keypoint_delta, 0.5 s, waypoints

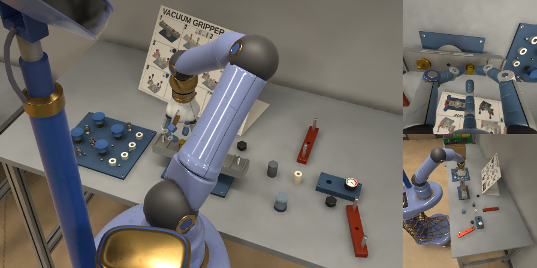R -43 1011 1070, -2 100 2, -68 -3 73, 25, tips 0 -21 146, 18 10 146, -18 10 145. Base. Camera 1145, 1 68 73, 100 -1 0

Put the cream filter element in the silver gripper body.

R500485500504500495495500505t500497501i503502501m498502501
